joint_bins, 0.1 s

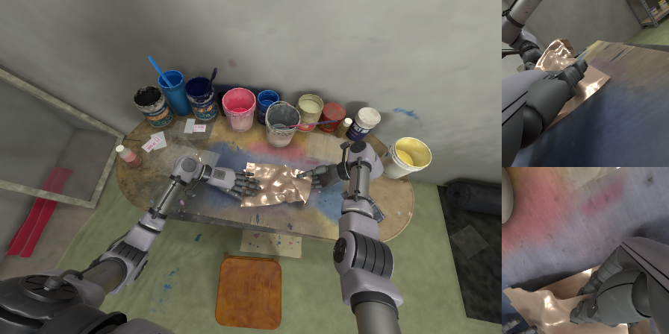R joints 49 -7 34 43 -99 55, 550 -20 556, -56 83 -9, 25 6 -97, 0, tips 16 41 126, 21 52 126, 5 54 127, -11 47 122, -28 48 109. L joints 0 18 99 76 -80 -74, 418 186 479, 10 -38 -92, -22 89 -39, 28, tips 56 -104 74, 30 -141 100, 5 -154 102, -20 -145 98, -45 -123 84. Torso joints 157. Base. Camera 215 26 1248, 38 18 -91, 42 -91 0

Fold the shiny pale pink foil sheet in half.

128 127 128 128 128 128 0 128 128 128 128 128 128 128 128 128 128 128 128 128 128 128 125 129 130 128 132 128 75 128 128 128 128 128 128 128 128 128 128 128 128 128 128 128 128 128 128 128
